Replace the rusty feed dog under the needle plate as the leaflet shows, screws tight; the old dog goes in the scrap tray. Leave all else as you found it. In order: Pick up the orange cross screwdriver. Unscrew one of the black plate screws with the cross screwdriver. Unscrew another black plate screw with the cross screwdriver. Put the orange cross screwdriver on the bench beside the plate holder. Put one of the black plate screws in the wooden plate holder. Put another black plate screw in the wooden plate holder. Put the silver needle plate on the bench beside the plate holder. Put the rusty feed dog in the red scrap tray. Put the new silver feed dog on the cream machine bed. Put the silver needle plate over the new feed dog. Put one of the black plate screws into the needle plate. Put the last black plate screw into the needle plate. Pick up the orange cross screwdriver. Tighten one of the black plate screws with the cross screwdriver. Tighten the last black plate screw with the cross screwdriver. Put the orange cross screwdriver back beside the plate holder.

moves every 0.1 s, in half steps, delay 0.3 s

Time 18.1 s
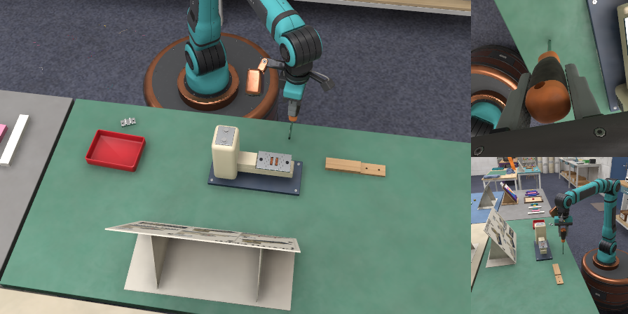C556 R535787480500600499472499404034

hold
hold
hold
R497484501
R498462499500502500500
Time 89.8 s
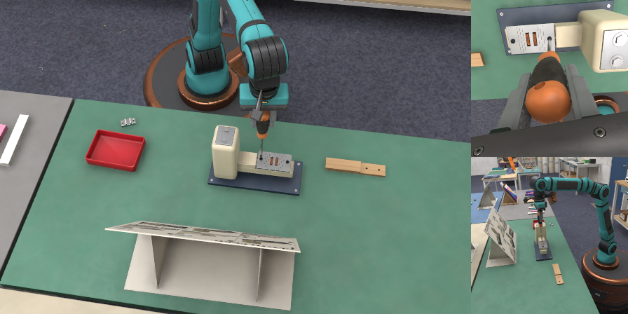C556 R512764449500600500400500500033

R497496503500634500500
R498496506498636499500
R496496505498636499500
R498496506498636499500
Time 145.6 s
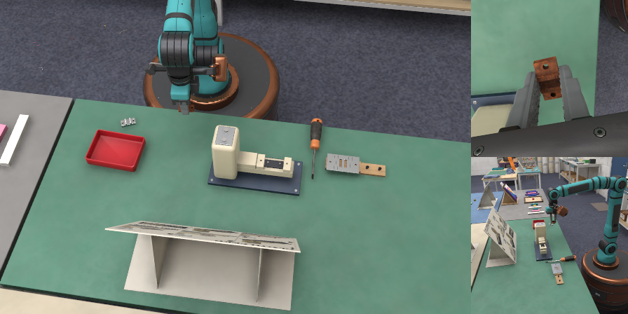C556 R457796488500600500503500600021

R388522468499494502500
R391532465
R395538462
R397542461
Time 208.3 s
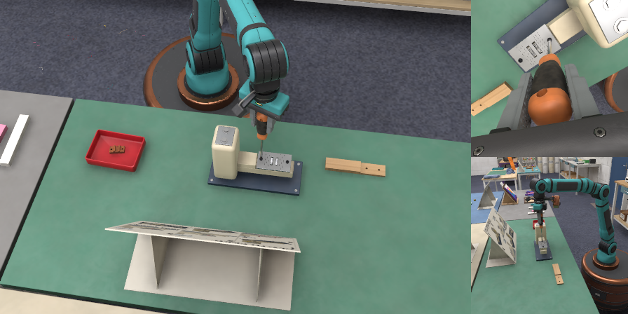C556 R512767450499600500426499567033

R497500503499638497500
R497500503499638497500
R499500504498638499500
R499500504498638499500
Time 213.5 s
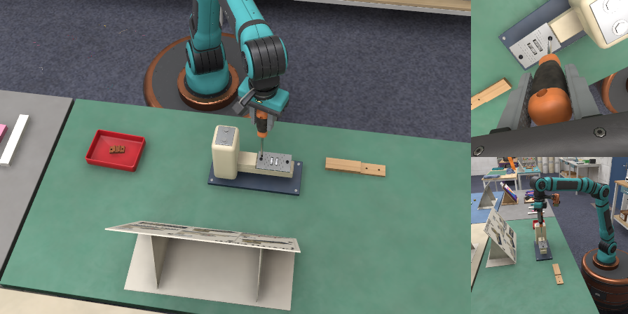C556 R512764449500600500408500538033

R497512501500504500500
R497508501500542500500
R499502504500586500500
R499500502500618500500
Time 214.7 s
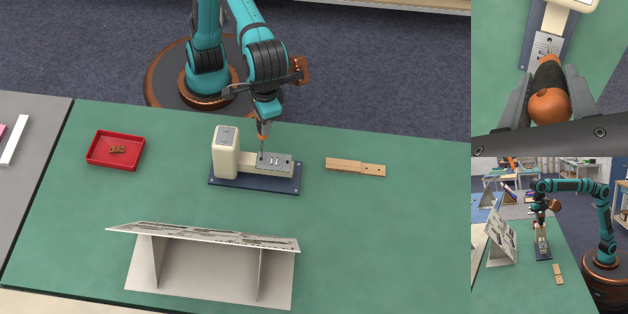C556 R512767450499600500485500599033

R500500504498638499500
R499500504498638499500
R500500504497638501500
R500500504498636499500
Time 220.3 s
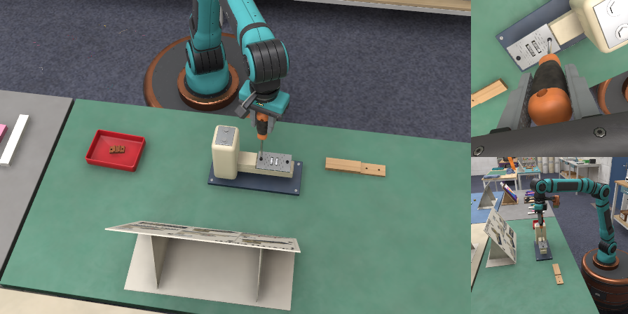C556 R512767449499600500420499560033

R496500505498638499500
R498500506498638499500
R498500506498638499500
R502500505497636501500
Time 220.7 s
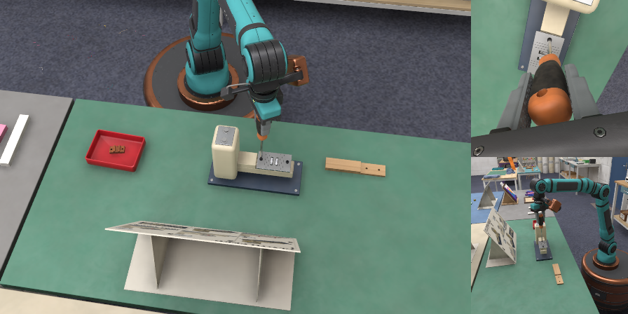C556 R512767450500600501485499599033

R499500502500636500500
R499500502500636500500
R499500504498638499500
R500500504497638501500
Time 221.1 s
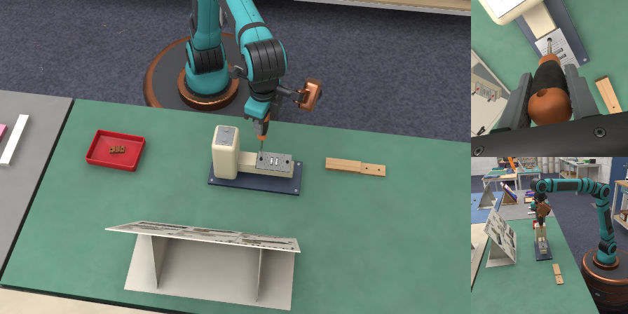C556 R512767450500600500551500586033

R500500504497638501500
R502500501499638502500
R500500500500638500500
R500500500500638500500
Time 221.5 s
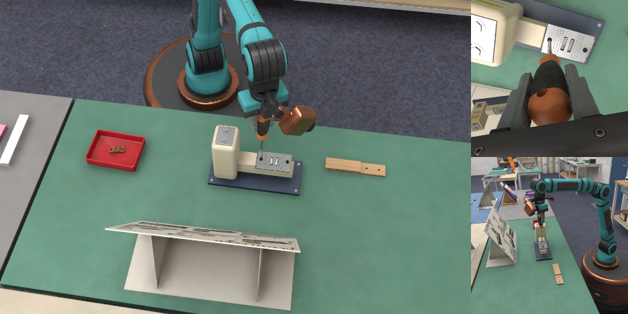C556 R512767450500600500599500515033

R501500503497636501500
R501500503497636501500
R502500501499636502500
R498498499500638500500
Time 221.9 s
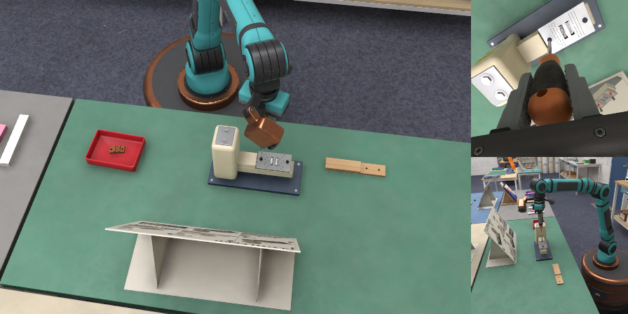C556 R513767450500600500580500440033

R498498499500630500500
R498494499500594500500
R497488501500552500500
R497482501
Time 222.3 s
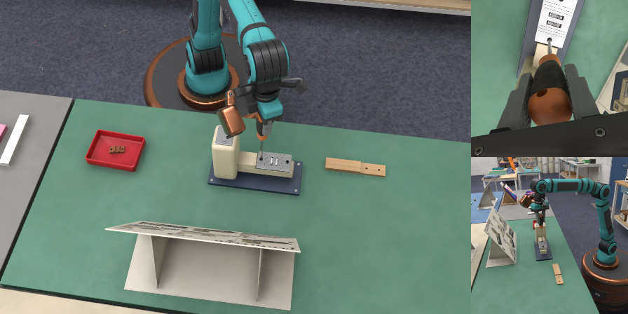C556 R513767450500600500515500401033

R497478503
R498482506498500499500
hold
hold
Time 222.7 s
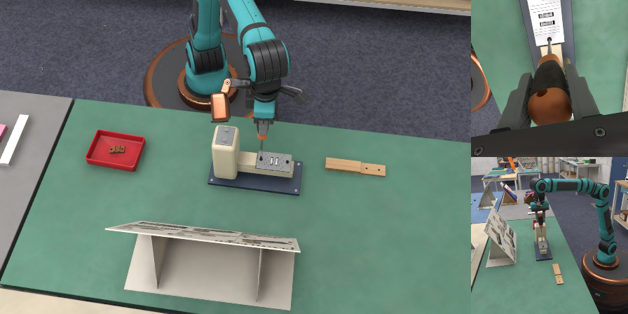C556 R513765449500600500492500400033

hold
hold
R497498503500456500500
R497498503500412500500
R497496503500376500500
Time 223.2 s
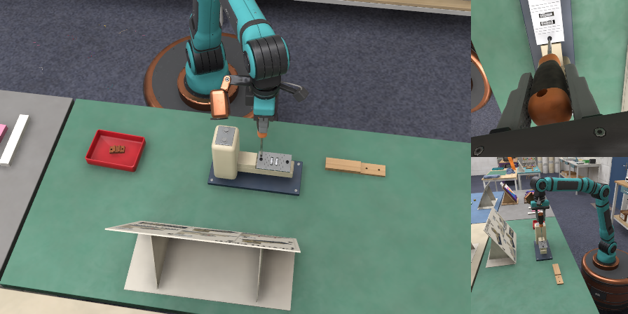C556 R513765450500600500493500400033

R499496504500366500500
R499496504500364500500
R499496504500364500500
R499496504500364500500
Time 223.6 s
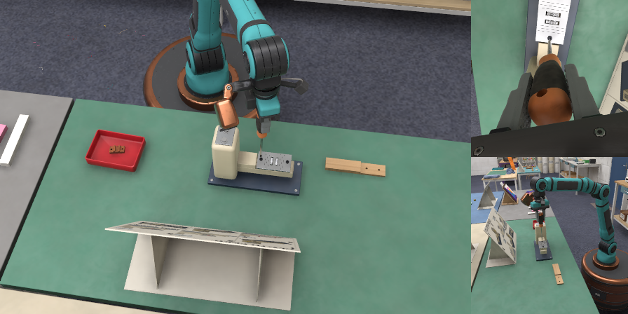C556 R513765450500600500539500408033

R497496503500364500500
R495496502501362498500
R493498502501362498500
R495498502501362498500
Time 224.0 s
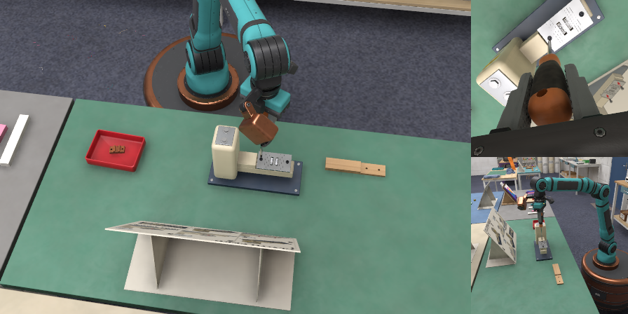C556 R513765450499600500588501453033

R497496503500364500500
R499496504500364500500
R497496503500364500500
R496496499503362499500
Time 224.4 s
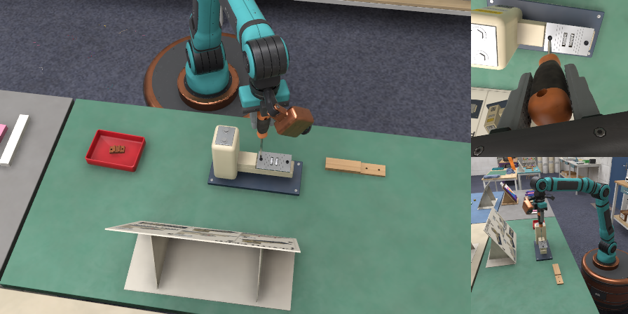C556 R512765450500600500592500539033

R496496499503362499500
R500496500502362501500
R499498502500364500500
R499496502500364500500
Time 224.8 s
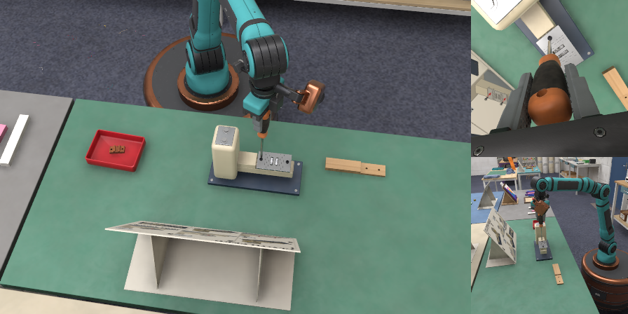C556 R512765450500600500547501588033

R497496501500362500500
R499496497502362501500
R497498501500362500500
R497498501500364500500
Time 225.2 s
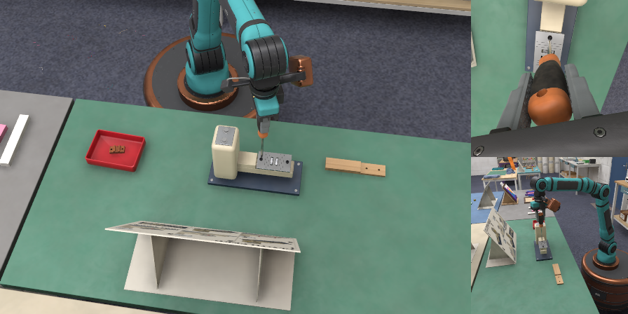C556 R512765450500600500471500596033

R500498504499370502500
R501502503499406502500
R501508503
R499512502
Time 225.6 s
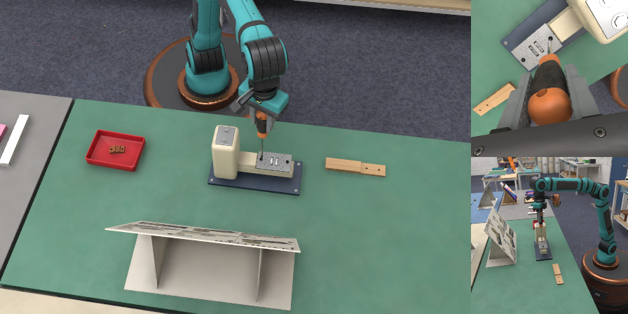C556 R512765449500600500412500547033

R497512503500504500500
R497506501500542500500
R497504501500584500500
R497502501500618500500
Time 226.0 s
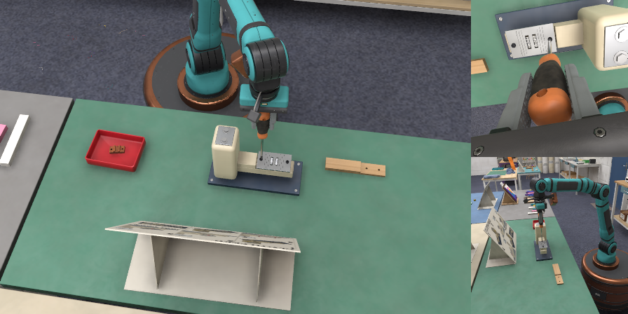C556 R513766449500600500400500508033

R497502503498632499500
R497502503498638499500
R494502504499638497500
R494500504499638497500
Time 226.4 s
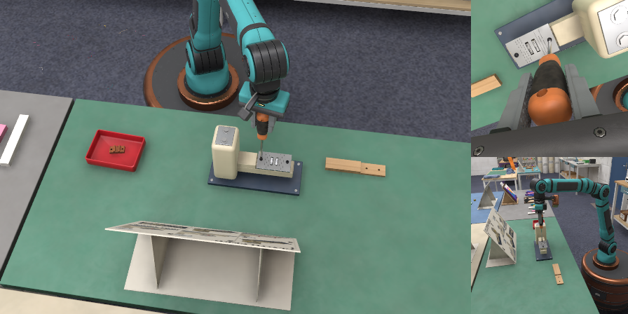C556 R512767449499600500410499543033

R499500504498638499500
R498500506498638499500
R502500507497638501500
R499500504498638499500
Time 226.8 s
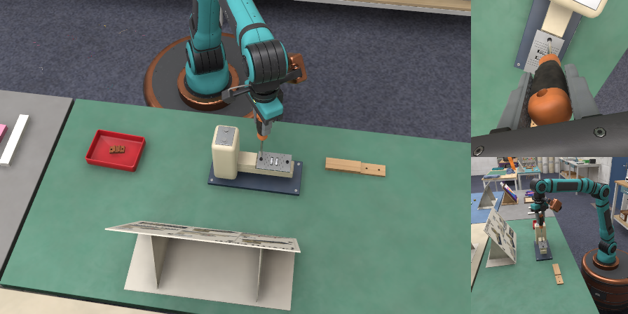C556 R512767450500600500475500597033

R500500504498638499500
R500500500500638500500
R499500504498638499500
R499500504498638499500
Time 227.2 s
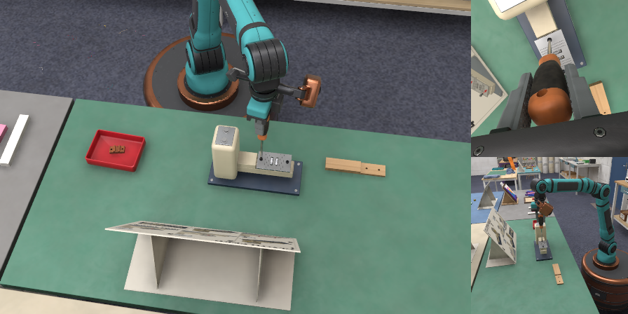C556 R512767450499600500542500591033

R499500504498638499500
R499498504498638499500
R502498501499638502500
R502498501499638502500
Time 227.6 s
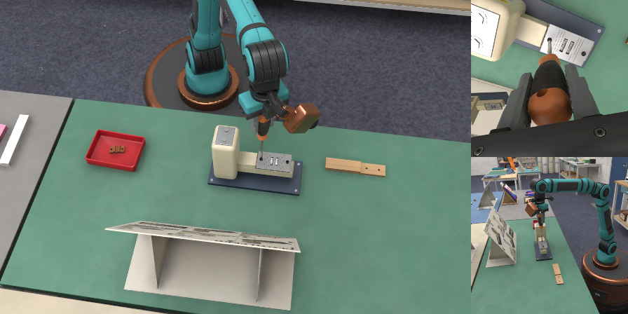C556 R512767450500600500594500534033

R502498501499638502500
R499498502498638499500
R497498501498638499500
R498498499500636500500
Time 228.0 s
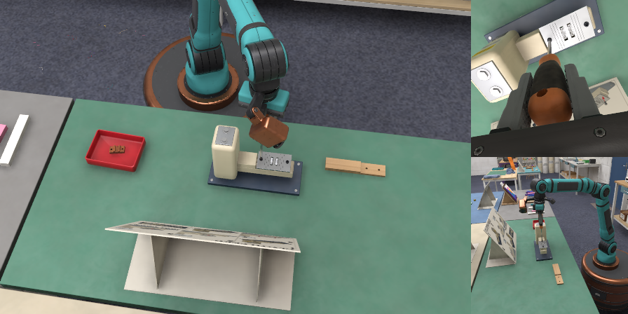C556 R513767450500600500590500457033

R498498499500630500500
R497498501500594500500
hold
hold
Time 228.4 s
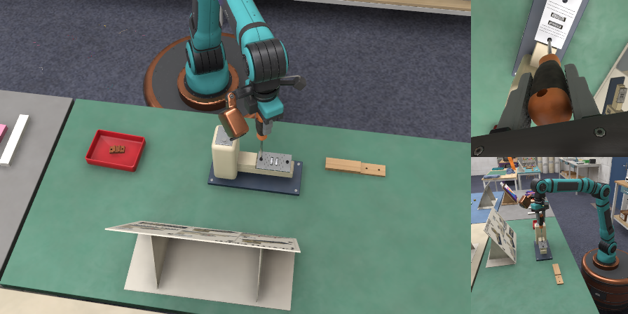C556 R513767450500600500533499406033

hold
hold
hold
R499494504
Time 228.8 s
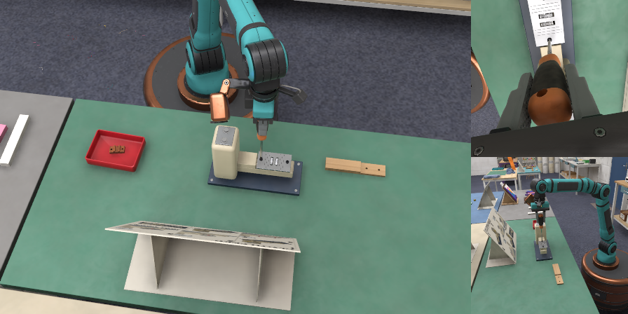C556 R513767450500600499493500400033

R497488501
R497482503
R499480504499494502500
R500484504499456502500
R499490502500414500500
R499494504500380500500
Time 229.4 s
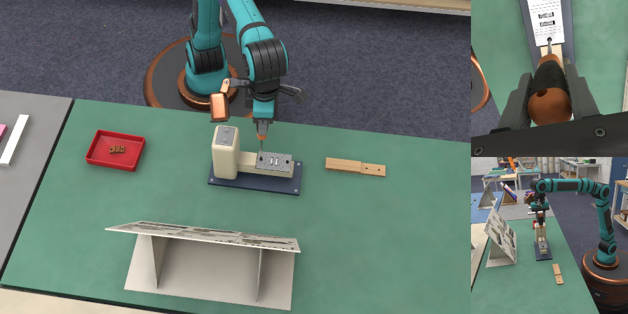C556 R513766450500600500493500400033

R497496503500368500500
R499496504500364500500
R499496504500364500500
R497498503500364500500
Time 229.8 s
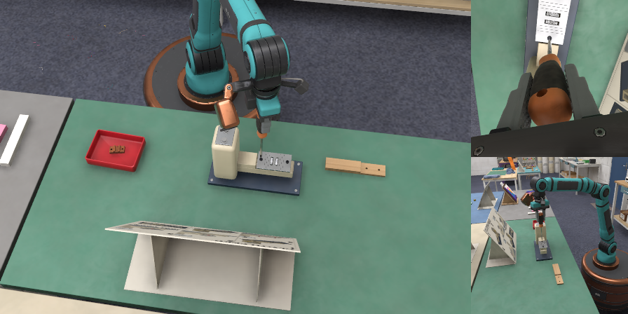C556 R513765450500600500539500408033

R496496505500364500500
R495496502501362498500
R495496502501362498500
R493498502501362498500
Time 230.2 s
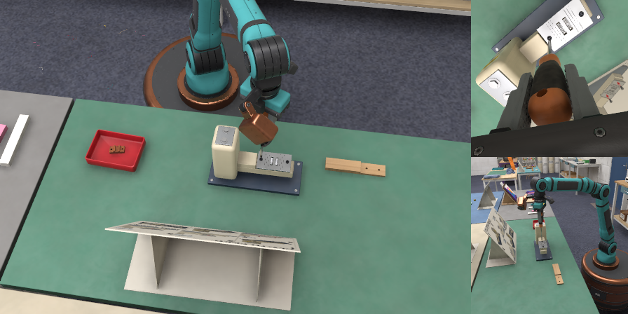C556 R513765450499600500588501453033

R497498503500364500500
R497496503500364500500
R499496502500364500500
R498496499502362501500
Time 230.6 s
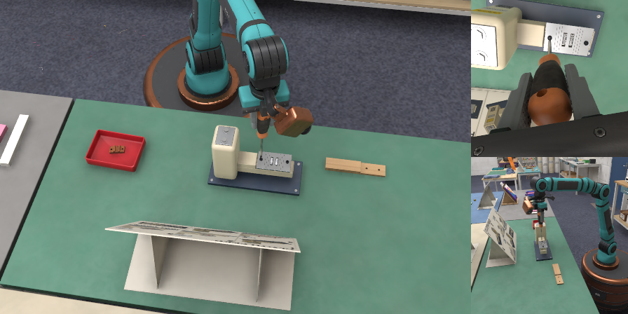C556 R512765450500600500596500530033

R498498499502370501500
R498502499502406501500
R499510502
R499514502
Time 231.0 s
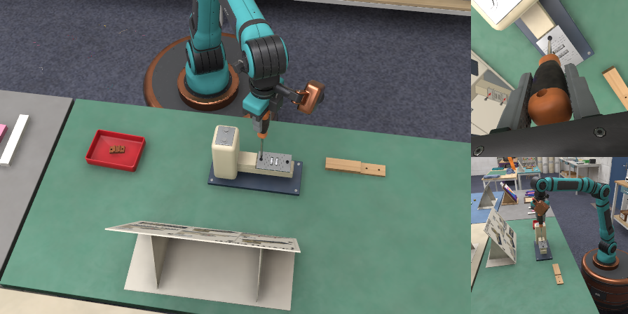C556 R512765450500600500538501592033

R499514504500502500500
R499508502500542500500
R499504504498584499500
R499502504498618499500
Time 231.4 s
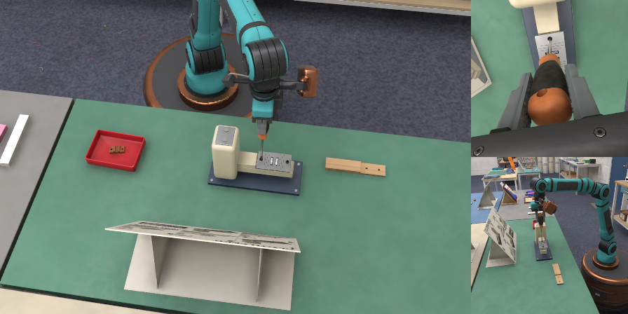C556 R512766450499600500508500600033

R499502504498632499500
R499502504498636499500
R500502504498630499500
R499502504498596499500
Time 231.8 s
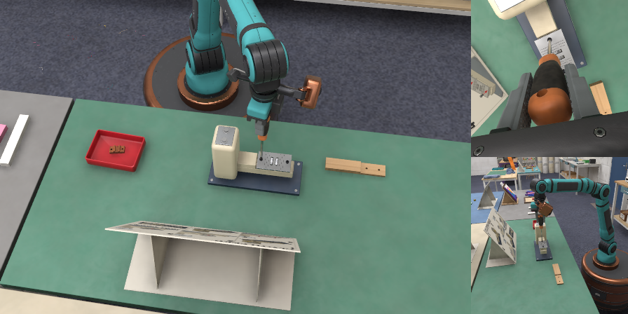C556 R512767450499600500551500586033

hold
hold
hold
R499502502500502500500
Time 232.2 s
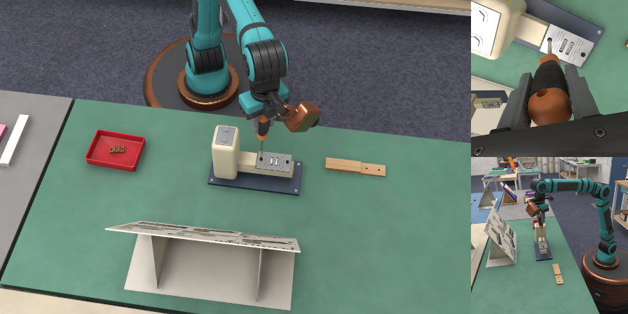C556 R512767450500600500593500537033

hold
hold
R499502502500520500500
R499502502500538500500
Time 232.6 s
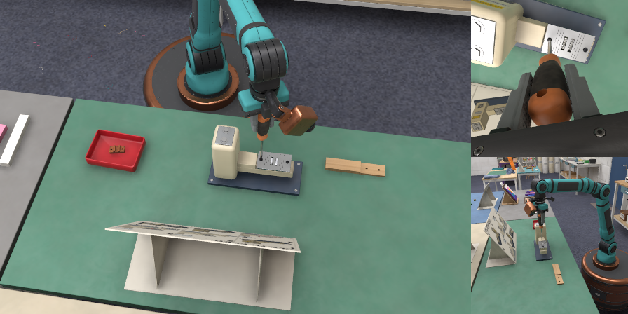C556 R512767450500600500595500532033

R499502502500556500500
R499502502500556500500
R499502502500542500500
hold
